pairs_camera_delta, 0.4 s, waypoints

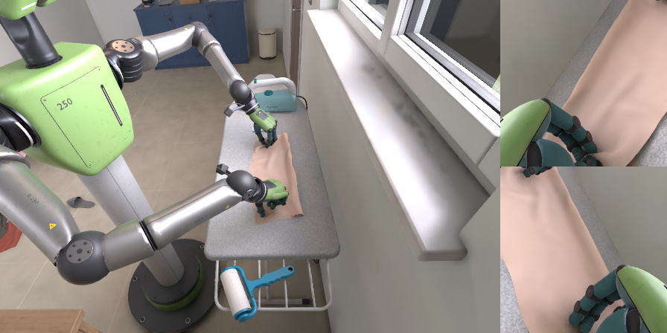R 62 119 813, 10 71 70, 72 -54 43, 24, tips 11 10 125, 23 49 124, 6 49 123, -10 43 56, -22 42 51. L 62 -89 1031, 11 73 67, -83 -31 47, 0, tips 15 -40 123, 23 -54 125, 6 -53 124, -10 -43 56, -22 -42 50. Camera 1547, -8 -72 -69

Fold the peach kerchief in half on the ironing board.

R: position x=-8 y=+5 z=-4 grip=+1 thumb thumb_x=+0 thumb_y=+0 thumb_z=+0 index index_x=-1 index_y=+1 index_z=+0 middle middle_x=+0 middle_y=+0 middle_z=+0 ring ring_x=+0 ring_y=+0 ring_z=-1 little little_x=+0 little_y=+0 little_z=+0 | L: position x=+0 y=+0 z=+0 thumb thumb_x=+1 thumb_y=-5 thumb_z=-2 index index_x=+0 index_y=+3 index_z=-1 middle middle_x=+0 middle_y=+2 middle_z=-1 ring ring_x=+0 ring_y=+0 ring_z=+0 little little_x=+1 little_y=+1 little_z=+1
